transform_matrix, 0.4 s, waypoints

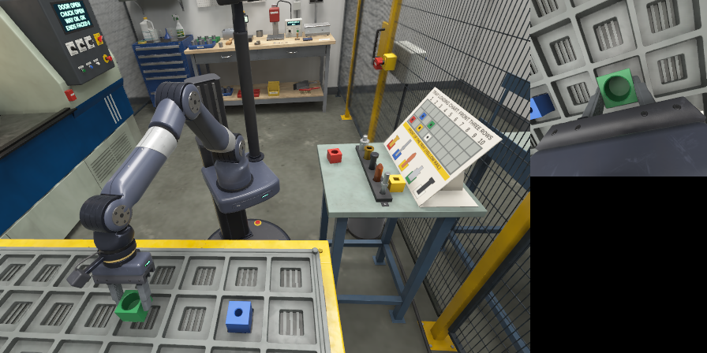R 538 -403 121, 29 -14 -95, -50 -87 -2, 50. Base. Camera 945 -230 678, -73 31 -61, 44 89 -8
matrix: 0.816 -0.501 0.288 0.538 -0.481 -0.865 -0.141 -0.403 0.320 -0.023 -0.947 0.121; gripper: 0.050
base: 0.000 0.000 0.000

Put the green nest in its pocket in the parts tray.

matrix: 0.819 -0.495 0.291 0.536 -0.475 -0.869 -0.142 -0.402 0.323 -0.022 -0.946 0.108; gripper: 0.040
